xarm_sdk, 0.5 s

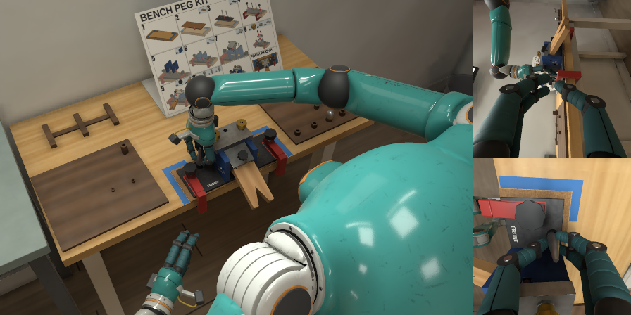R 519 71 47, 7 0 -100, 100 7 7, 8, tips 0 -14 145, 12 13 146, -12 11 147. L 316 212 48, 62 -79 1, 2 0 -100, 6, tips 0 12 145, 12 -11 147, -12 -11 146. Base. Camera -166 425 934, 54 -37 -75, -53 -85 3
right.set_servo_cartesian([519.5, 71.5, 46.9, 176.1, 0.2, 93.8])
right.set_gripper_position(56)
right.move_thumb(0.0, -13.6, 145.1)
right.move_index(11.5, 13.0, 145.9)
right.move_middle(-11.5, 10.6, 146.6)
left.set_servo_cartesian([315.6, 212.2, 48.3, -89.3, 1.0, -141.9])
left.set_gripper_position(42)
left.move_thumb(0.0, 12.3, 145.4)
left.move_index(11.5, -11.2, 146.5)
left.move_middle(-11.5, -10.8, 146.5)
base.move(0.0, 0.0, 0.0)

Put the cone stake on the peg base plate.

right.set_servo_cartesian([519.3, 71.4, 46.4, 176.2, 0.2, 93.8])
right.set_gripper_position(158)
right.move_thumb(0.0, -21.6, 145.1)
right.move_index(11.5, 21.5, 146.1)
right.move_middle(-11.5, 22.6, 146.8)
left.set_servo_cartesian([315.5, 212.2, 48.0, -89.3, 1.0, -141.9])
left.set_gripper_position(48)
left.move_thumb(0.0, 12.0, 145.5)
left.move_index(11.5, -11.5, 146.6)
left.move_middle(-11.5, -10.8, 146.7)
base.move(0.2, 0.0, 0.0)
